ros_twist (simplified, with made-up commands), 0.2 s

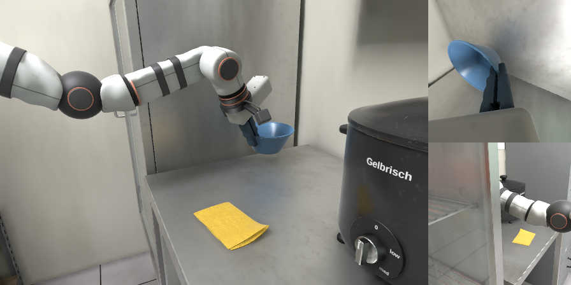R 660 -157 75, 46 19 -87, -80 -33 -50, 2. Camera 338 -720 286, 34 88 -31, 93 -38 -4

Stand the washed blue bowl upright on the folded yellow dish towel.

twist: {linear: {x: 0.000, y: 0.000, z: 0.003}, angular: {x: 0.00, y: 0.00, z: 0.00}}
gripper: {position: 0.000}
